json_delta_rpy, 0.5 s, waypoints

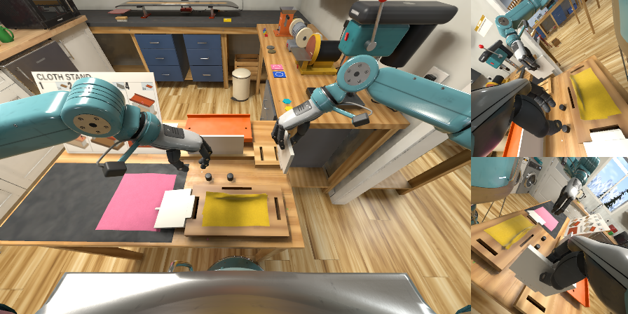R 459 -151 163, -2 -1 -100, 0 100 -1, 5, tips 14 35 124, 23 55 126, 6 56 125. L 371 111 177, 0 0 -100, -38 93 0, 28, tips 15 -26 124, 24 -70 125, 6 -69 125. Base. Head 0 53. Camera 140 0 520, 60 0 -80, 0 -100 0

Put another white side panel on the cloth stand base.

{"right": {"position": {"x": -127.6, "y": 20.3, "z": -4.6}, "rotation": {"roll": 0.3, "pitch": 3.0, "yaw": -0.3}, "grip": 0.00, "thumb": {"thumb_x": 2.5, "thumb_y": 14.5, "thumb_z": -4.4}, "index": {"index_x": -1.1, "index_y": -6.9, "index_z": -2.3}, "middle": {"middle_x": -0.3, "middle_y": -4.9, "middle_z": -2.2}}, "left": {"position": {"x": 59.3, "y": -9.8, "z": -7.4}, "rotation": {"roll": -0.1, "pitch": 0.0, "yaw": 24.6}, "grip": 0.32, "thumb": {"thumb_x": 0.0, "thumb_y": 2.0, "thumb_z": 0.0}, "index": {"index_x": 0.0, "index_y": 0.5, "index_z": 1.0}, "middle": {"middle_x": 0.0, "middle_y": 0.1, "middle_z": 0.6}}, "base": {"forward": -0.1, "left": 0.0, "turn_left": 0.0}}
